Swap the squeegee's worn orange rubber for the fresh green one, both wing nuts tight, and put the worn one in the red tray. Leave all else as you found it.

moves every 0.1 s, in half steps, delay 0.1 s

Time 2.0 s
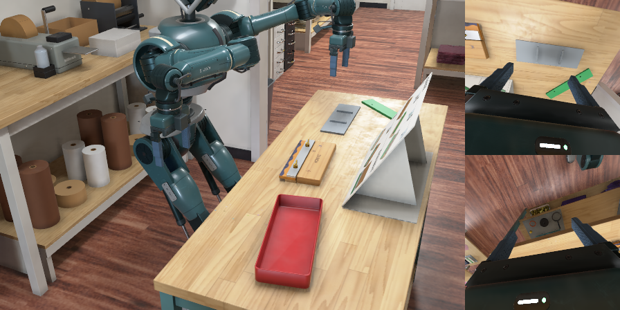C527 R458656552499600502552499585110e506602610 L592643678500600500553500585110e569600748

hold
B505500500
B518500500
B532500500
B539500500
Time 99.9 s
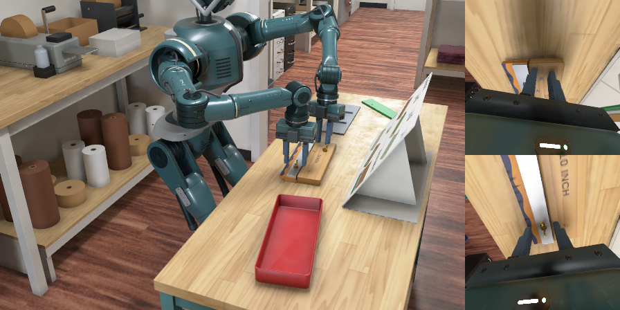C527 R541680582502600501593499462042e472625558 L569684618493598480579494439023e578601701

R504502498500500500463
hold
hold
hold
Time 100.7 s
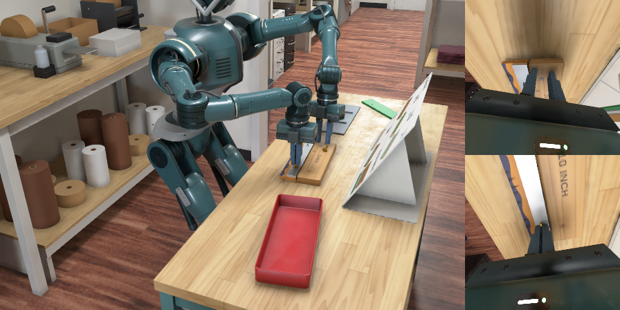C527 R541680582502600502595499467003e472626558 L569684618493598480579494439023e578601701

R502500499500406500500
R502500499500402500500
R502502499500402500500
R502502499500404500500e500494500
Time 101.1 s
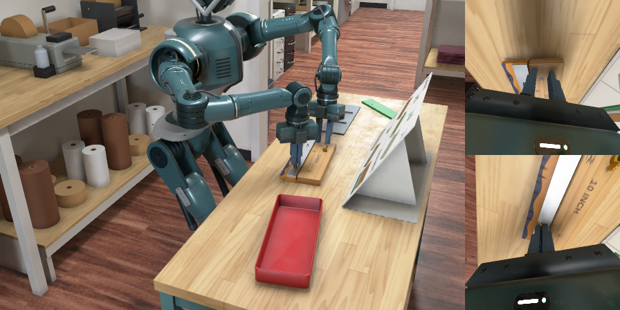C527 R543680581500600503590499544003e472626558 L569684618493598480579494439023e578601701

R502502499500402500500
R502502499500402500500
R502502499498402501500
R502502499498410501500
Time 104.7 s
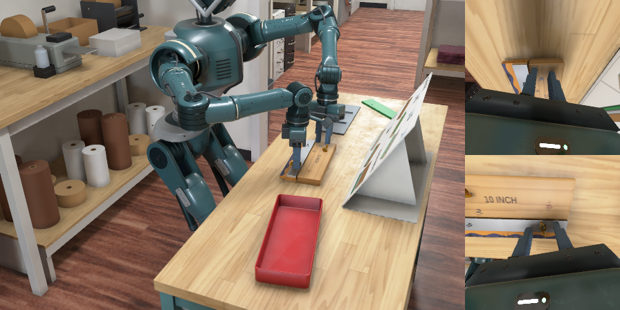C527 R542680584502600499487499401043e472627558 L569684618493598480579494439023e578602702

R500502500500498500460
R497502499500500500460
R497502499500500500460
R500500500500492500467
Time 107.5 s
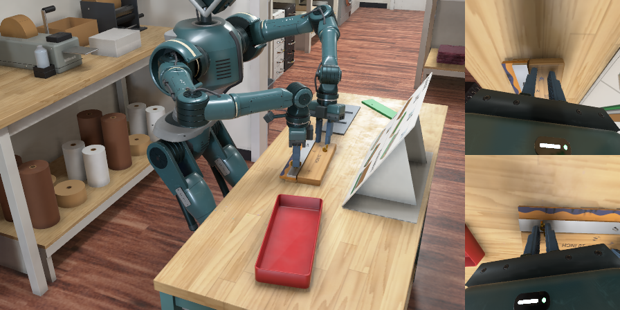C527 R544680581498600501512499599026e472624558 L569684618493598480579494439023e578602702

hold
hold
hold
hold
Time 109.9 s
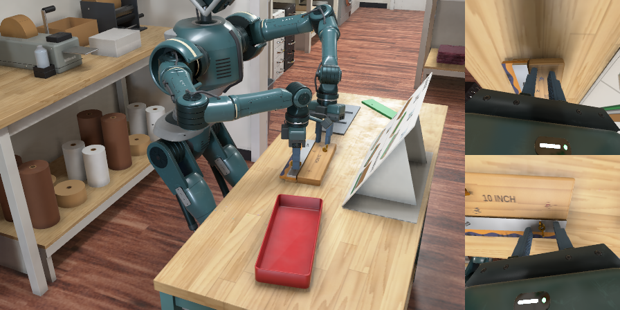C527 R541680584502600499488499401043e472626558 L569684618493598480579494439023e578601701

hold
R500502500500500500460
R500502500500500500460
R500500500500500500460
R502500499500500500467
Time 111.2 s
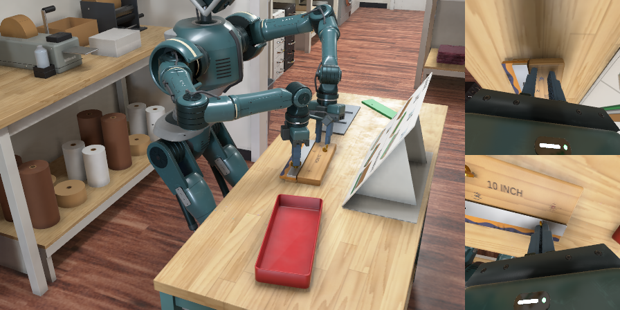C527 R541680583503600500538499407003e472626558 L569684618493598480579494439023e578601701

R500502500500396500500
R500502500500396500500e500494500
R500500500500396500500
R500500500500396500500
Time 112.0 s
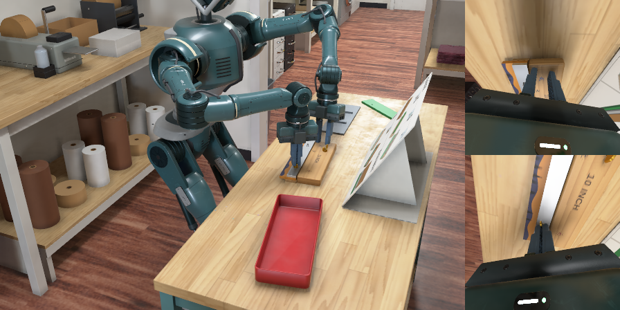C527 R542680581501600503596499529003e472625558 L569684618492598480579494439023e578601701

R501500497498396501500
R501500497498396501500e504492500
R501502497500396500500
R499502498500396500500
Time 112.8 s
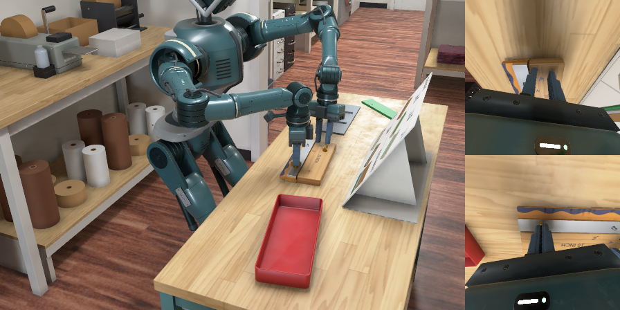C527 R544680581498600501512499599003e472625558 L569684618493598480579494439023e578602702

R499502498500500500540
hold
hold
R502500499
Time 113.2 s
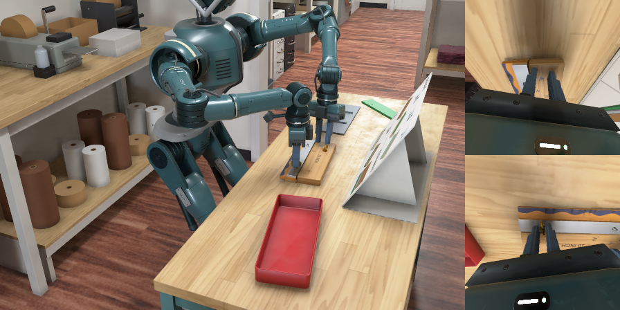C527 R544680581498600501512499599023e472625558 L569684618493598480579494439023e578602702

hold
hold
hold
hold
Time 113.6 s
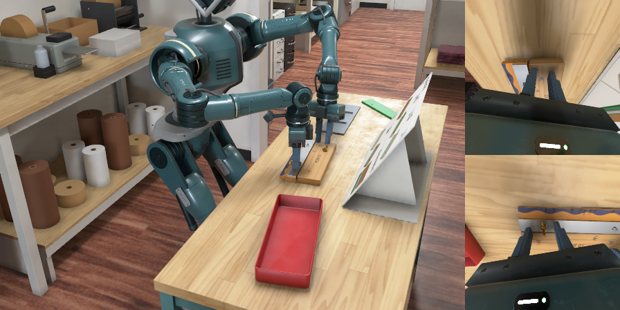C527 R544680581498600501512499599043e472625558 L569684618493598480579494439023e578602702

R500500500500508500500
R500500500500544500500
R500500500500582500500
R500500500500600500500
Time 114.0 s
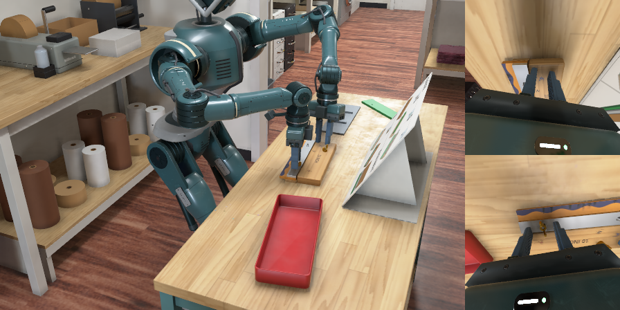C527 R544680581499600502551499586043e472625558 L569684618493598480579494439023e578602702

R500500500500604500500e500496500
R502502499500604500500
R502500499500604500500
R500502500500604500500
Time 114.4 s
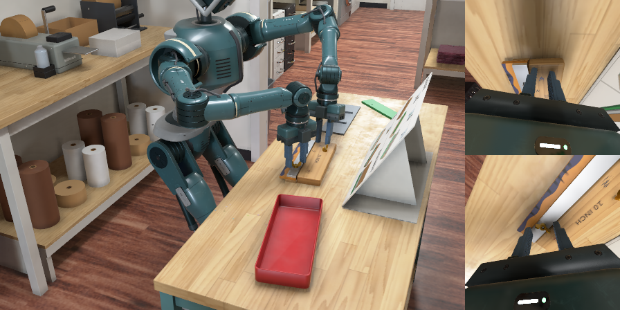C527 R542680580500600502594499534043e472625558 L569684618493598480579494439023e578602702

R502500499500604500500
R502500499500604500500
R502500499500604500500e500498500
R500500500500604500500
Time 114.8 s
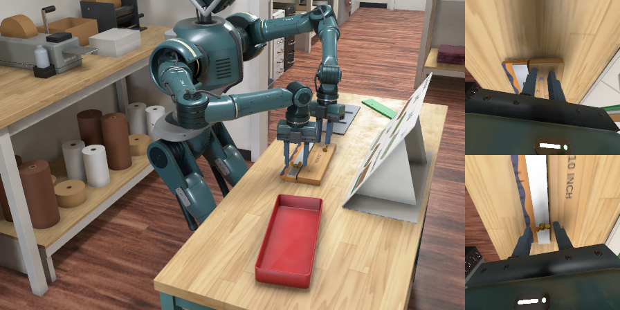C527 R541680581502600501586499449043e472626558 L569684618493598480579494439023e578601701

R500500500500606500500
R500502500500604500500
R500502500500604500500
R500502500500604500500e500498500
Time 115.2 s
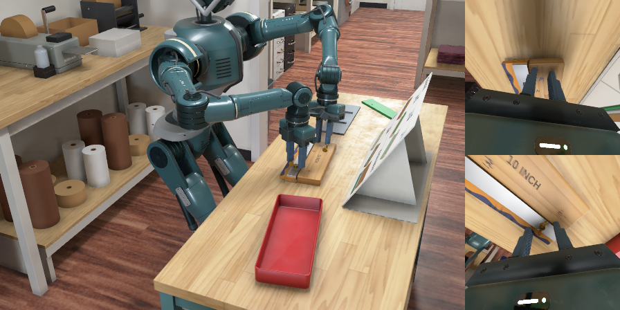C527 R541680583502600500534499406043e472626558 L569684618493598480579494439023e578601701

R500500500500598500500
R502500499500562500500
hold
hold
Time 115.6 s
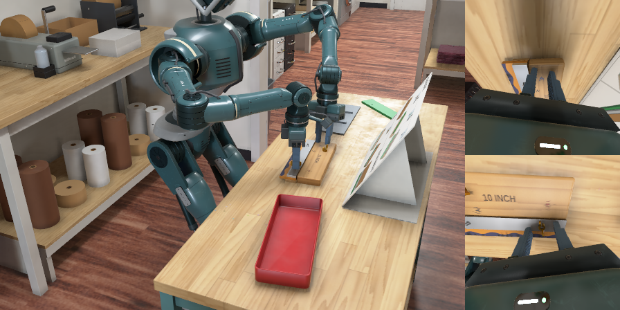C527 R541680584502600499487499401043e472626558 L569684618493598480579494439023e578601701

hold
R500500500500500500460
R500500500500500500460
R502500499500500500460
R502500499500500500467
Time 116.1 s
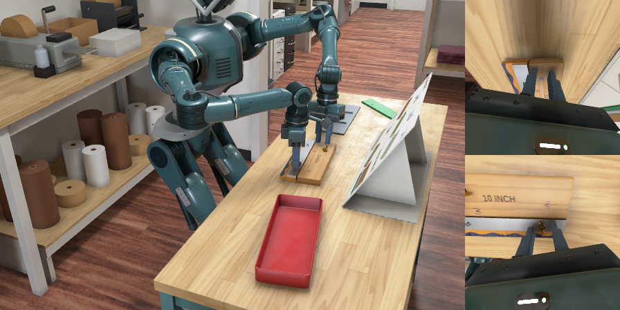C527 R541680584502600499487499401024e472626558 L569684618493598480579494439023e578601701

hold
hold
R500502500
hold
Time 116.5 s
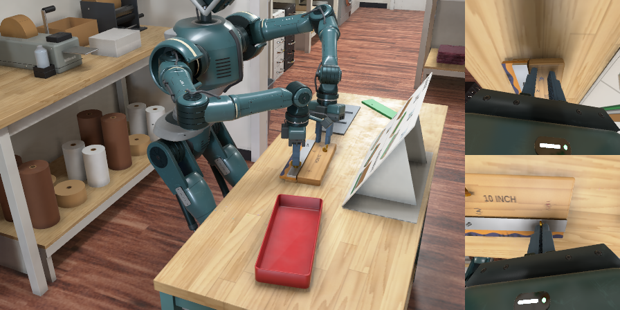C527 R541680584502600499487499401003e472626558 L569684618493598480579494439023e578601701

R499502498500476500500
R499502498500434500500
R499500498500406500500
R501500497500396500500
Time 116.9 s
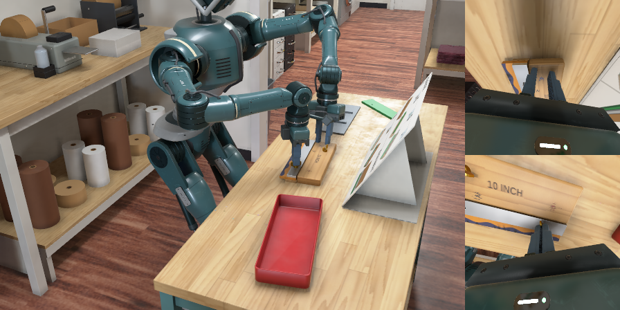C527 R541680583502600500528499404003e472626558 L569684618492598480579494439023e578601701

R501500497500394500500
R501500497500396500500e500494500
R500502500500396500500
R500502500500394500500
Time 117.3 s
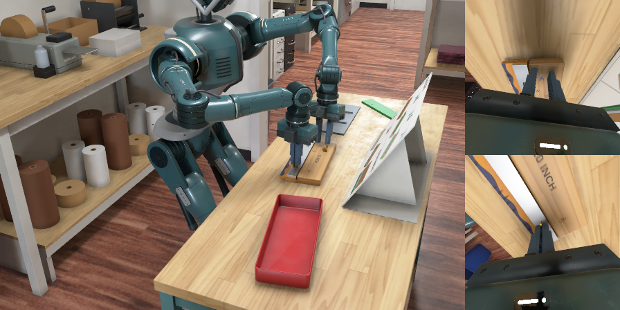C527 R541680582502600501588499452003e472625558 L569684618493598480579494439023e578601701

R500502500500394500500
R500502500500396500500
R500502500500396500500
R499502498500396500500
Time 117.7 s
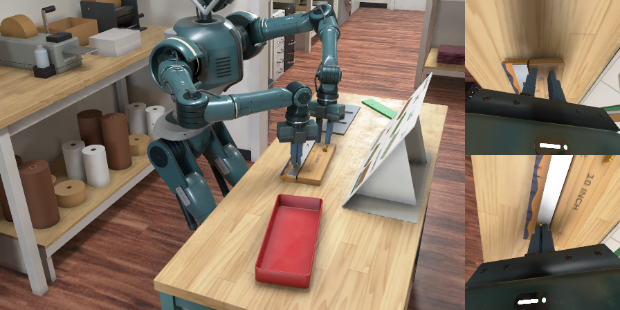C527 R542680581501600502596499529003e472625558 L569684618492598480579494439023e578601701

R499502498500396500500
R499502498500396500500e504492500
R499500498498396501500
R499500498498396501500
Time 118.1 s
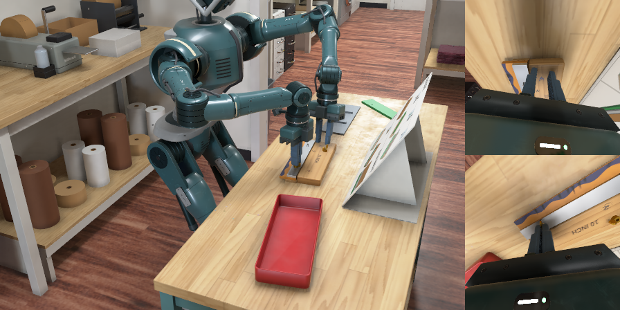C527 R544680581499600502548499588003e472625558 L569684618492598480579494439022e578602702

R499500498498418501500
R499500498500460500500
hold
hold
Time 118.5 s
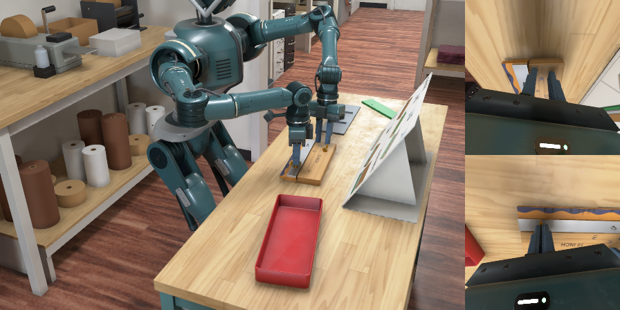C527 R544680581498600502512498599003e472625558 L569684618492598480579494439023e578602702

R499500498498500501540
hold
hold
hold
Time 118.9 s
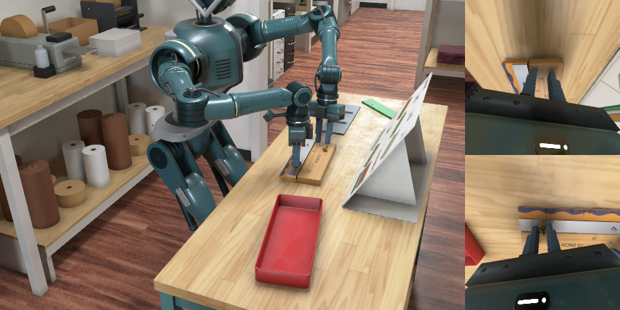C527 R544680581498600501512499599029e472624558 L569684618493598480579494439023e578602702

hold
hold
R502500499500508500500
R500502500500544500500
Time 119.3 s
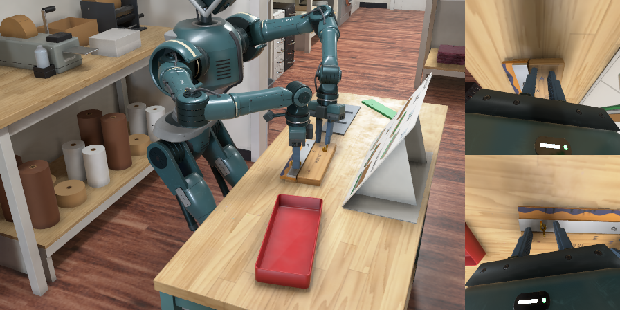C527 R544680581498600501514499599043e472624558 L569684618493598480579494439023e578602702

R500502500500582500500
R500502500500600500500
R502500499500604500500e500496500
R502500499502606499500
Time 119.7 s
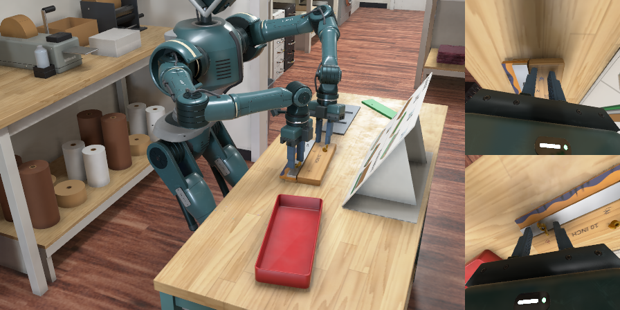C527 R543680580499600502574499567043e472625558 L569684618493598480579494439023e578602702

R502502499502606499500
R500504500500604500500
R500500500500604500500
R500500500500604500500
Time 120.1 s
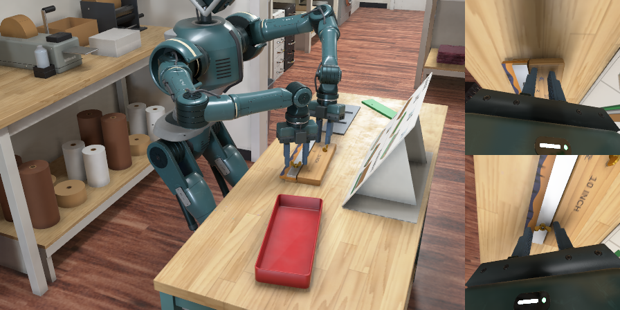C527 R541680581502600502599499485043e472625558 L569684618493598480579494439023e578601701

R500502500500604500500
R500502500500604500500e500498500
R500500500500604500500
R500500500500604500500
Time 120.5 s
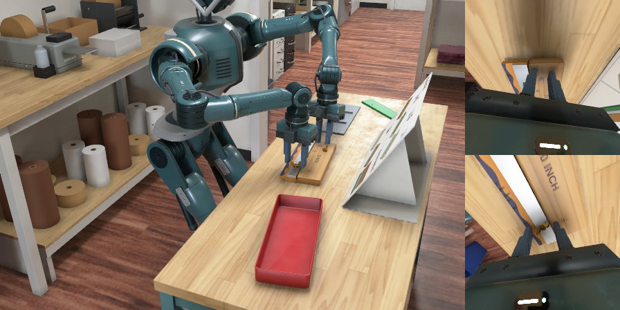C527 R541680582503600501567499426043e471625558 L569684618493598480579494439023e578601701

R501500502500604500500
R503500501500604500500
R502500499500596500500
R501500497500560500500e500496500
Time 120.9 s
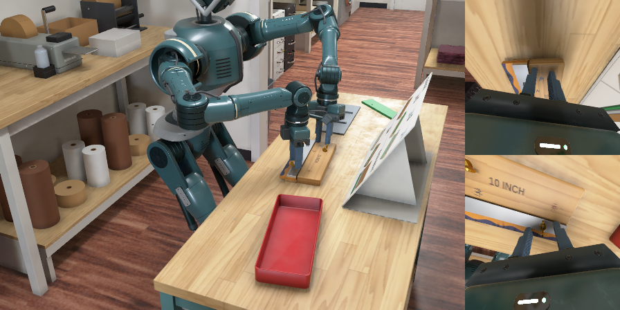C527 R541680584502600499492499400043e472626558 L569684618493598480579494439023e578601701

R499500498500522500500
R500500500
hold
R502502499500500500460
R502500499500500500460
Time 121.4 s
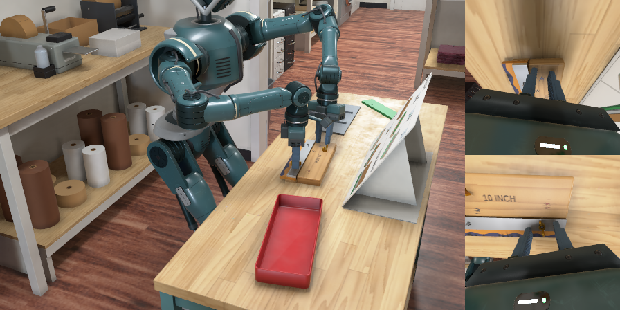C527 R541680584502600498487499401043e472626558 L569684618493598480579494439023e578601701

R502500499500500500460
R502500499500498500466
hold
hold
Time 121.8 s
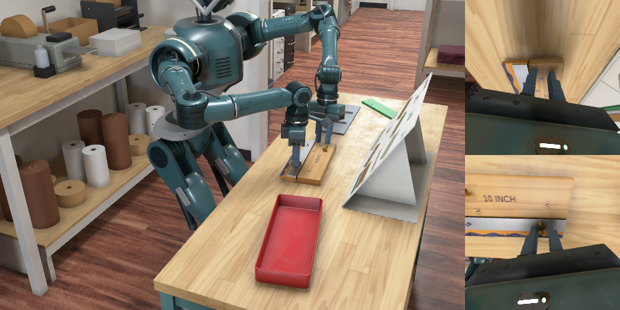C527 R541680584502600498488499401011e472626558 L569684618493598480579494439023e578601701

hold
hold
R500500500500494500500
R501500497500458500500
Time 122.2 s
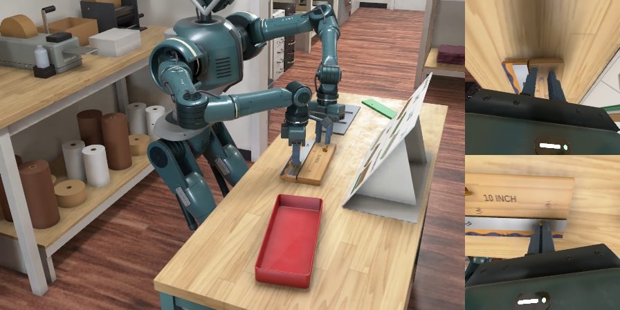C527 R541680584502600499489499401003e472626558 L569684618493598480579494439023e578601701

R501500497500418500500
R501500497500400500500
R501500497500396500500
R499500498500396500500
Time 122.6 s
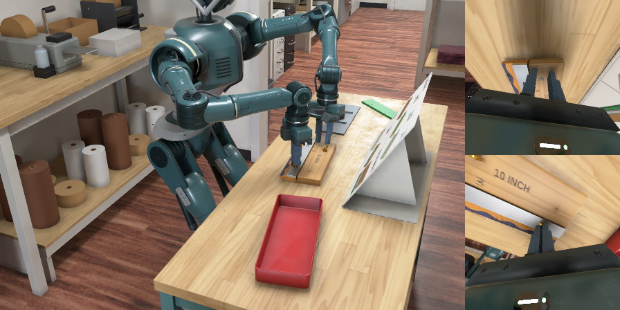C527 R541680583503600500547499412003e472626558 L569684618493598480579494439023e578601701

R499500498500396500500
R499500498500394500500e500494500
R499500498500394500500
R499500498500396500500
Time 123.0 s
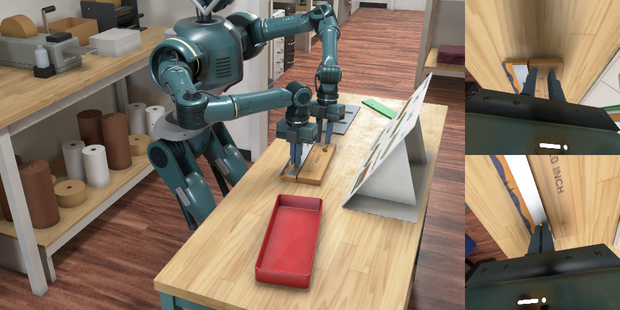C527 R541680581502600502598499480003e472625558 L569684618492598480579494439023e578601701

R499500498500396500500
R499502498498396501500
R499502498498396501500
R499502498498396501500
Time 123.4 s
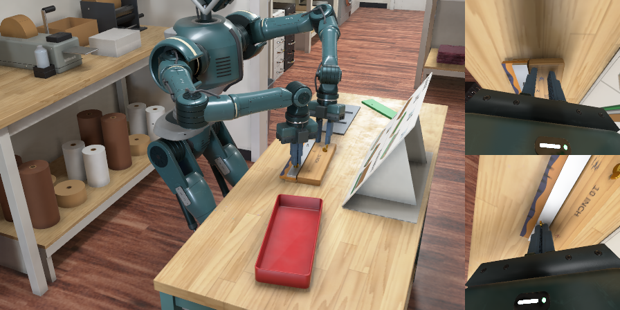C527 R543680580500600503588498547003e472625558 L569684618492598480579494439023e578601701

R499502498498396501500
R499502498498396501500e502490499
R499502498498402501500
R499502498500438500500
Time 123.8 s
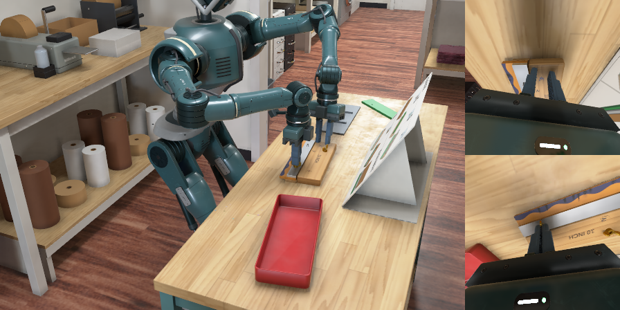C527 R544680581498600502530499595003e472624558 L569684618493598480579493439022e578602702

R499502498500478500500
hold
hold
R499502498500502500540
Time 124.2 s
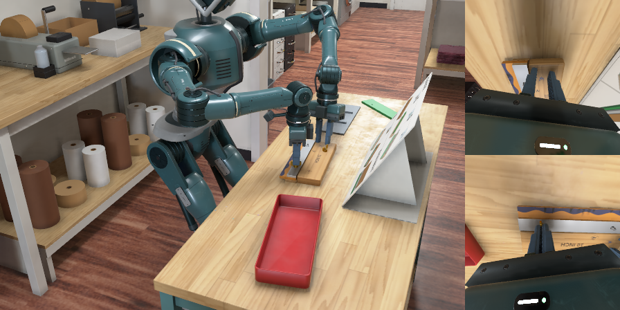C527 R545680581498600502512499599003e472624558 L569684618493598480579494439023e578602702

hold
hold
hold
hold
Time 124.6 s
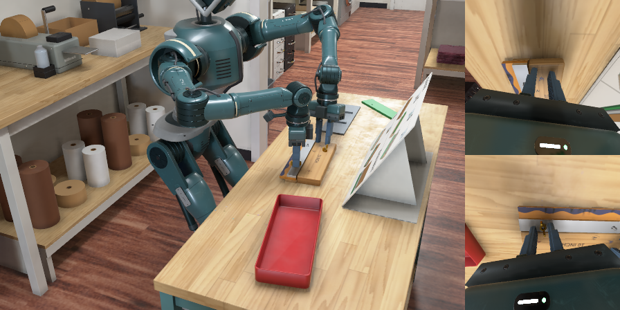C527 R544680581498600502513499599031e472624558 L569684618493598480579494439023e578602702

hold
hold
hold
R500500500500522500500
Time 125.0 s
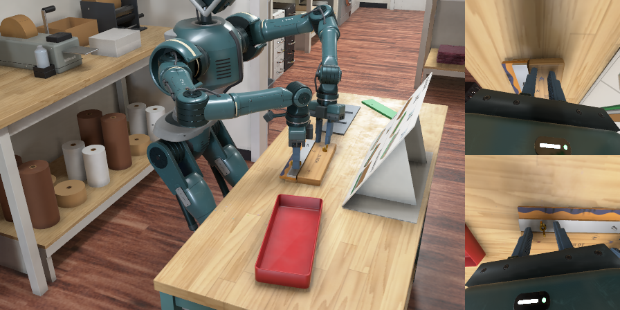C527 R544680581498600502513499599043e472624558 L569684618493598480579494439023e578602702

R500500500500564500500
R499500498500594500500
R501502497500604500500
R502502499500604500500
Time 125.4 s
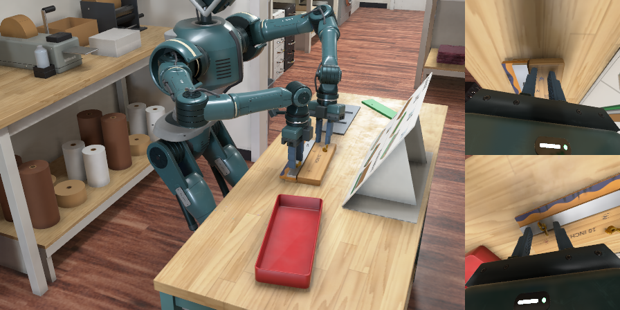C527 R543680580499600502567499574043e471625558 L569684618493598480579494439023e578602702

R503500501500604500500
R501500502500604500500
R500500500500604500500e500496500
R502500499500604500500
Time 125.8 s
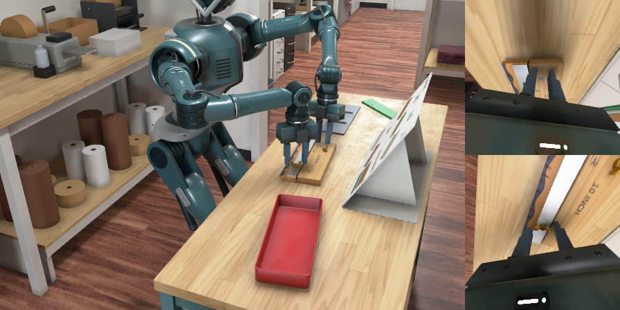C527 R542680581501600502600499495043e472625558 L569684618493598480579494439023e578601702

R502500499500604500500
R502502499500604500500
R502502499500604500500
R500502500500604500500
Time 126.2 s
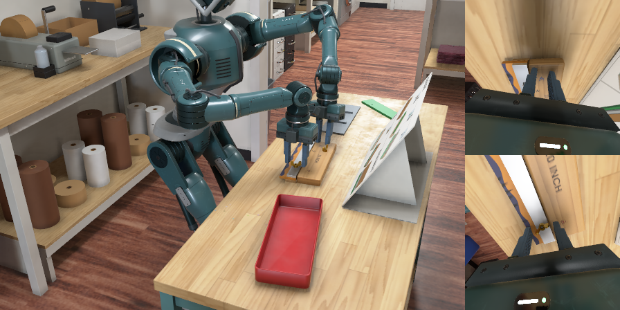C527 R541680582502600501574499433043e472626558 L569684618493598480579494439023e578601701

R500500500500606500500e497498499
R500500500500604500500
R500500500500604500500
R501502502500580500500
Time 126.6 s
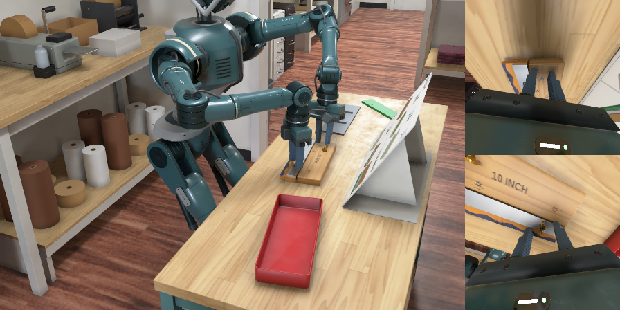C527 R541680584502600499497499400043e472626558 L569684618493598480579494439023e578601701

R500502500500540500500
R500500500
hold
R502500499
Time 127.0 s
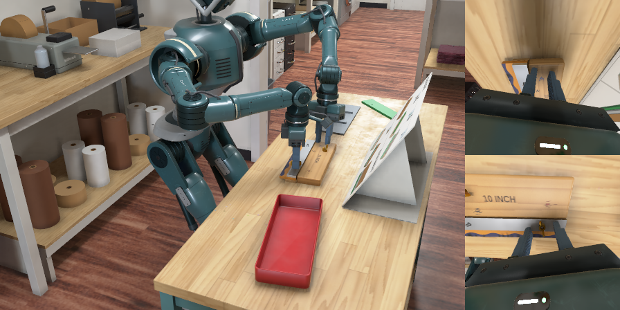C527 R541680584502600498487499401043e472626558 L569684618493598480579494439023e578601701

R502500499500498500460
R502502499500500500460
R500502500500500500460
R500502500500500500467
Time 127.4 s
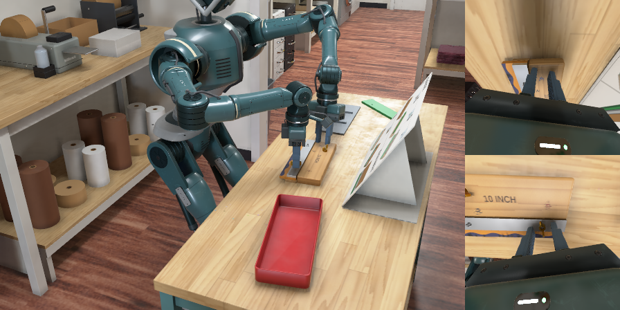C527 R541680584502600498487499401024e472626558 L569684618493598480579494439023e578601701

hold
hold
hold
hold
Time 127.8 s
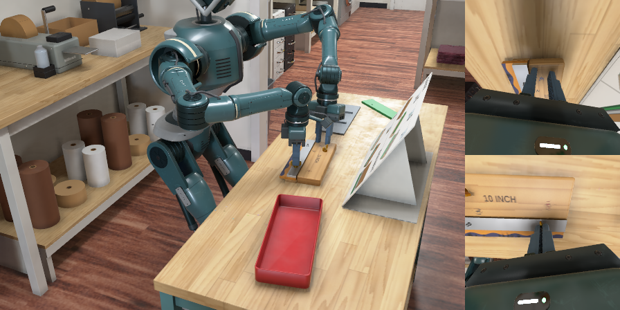C527 R541680584502600498487499401003e472626558 L569684618493598480579494439023e578601701

R502500499500476500500
R502500499500434500500
R501500497500406500500
R499500498500398500500e497494499
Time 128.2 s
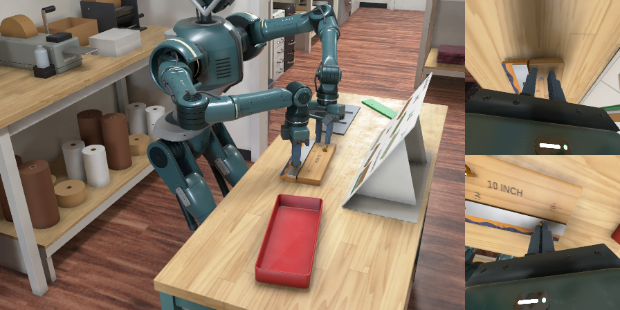C527 R541680583503600500538499408003e472626558 L569684618493598480579494439023e578601701

R499500498500396500500
R501500497500396500500
R501500497500396500500
R499500498500396500500
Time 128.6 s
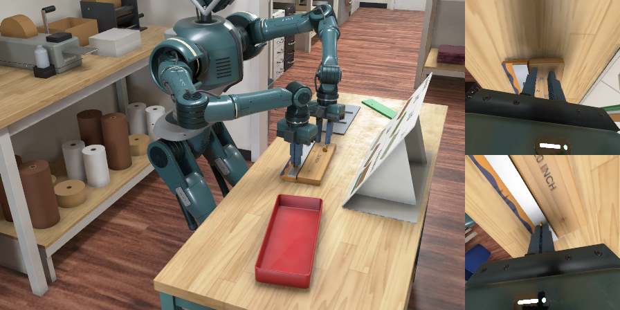C527 R541680582502600502588499452003e472626558 L569684618493598480579494439023e578601701

R499500498500396500500
R499500498500396500500e500494500
R499500498500394500500
R499500498498396501500
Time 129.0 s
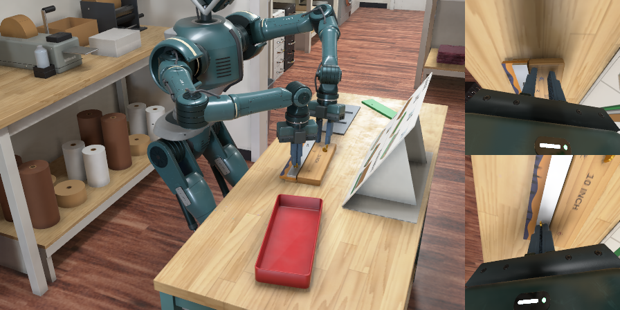C527 R543680581501600503592498538003e471625558 L569684618492598480579494439023e578601701

R499500498498396501500
R499500498498396501500
R499500498498396501500
R499500498498396501500
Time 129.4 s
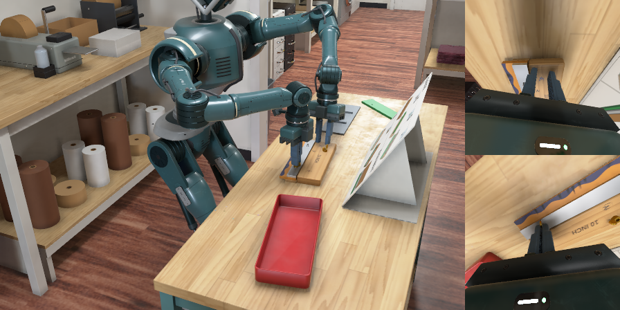C527 R544680581499600502539499592003e472625558 L569684618492598480579494439023e578601701

R499500498500418500500
R499500498500460500500
hold
hold
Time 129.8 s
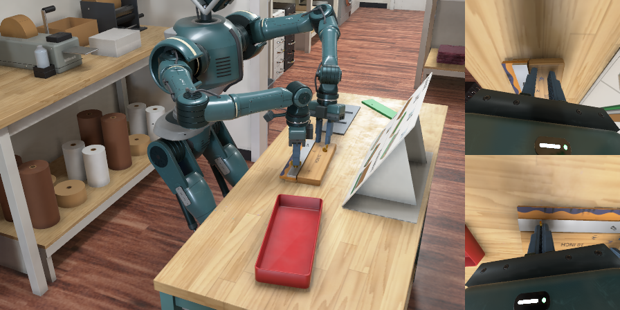C527 R544680581498600502512499599003e472625558 L569684618492598480579494439023e578601701

R499500498498502501540
hold
R499500498500500500500
hold
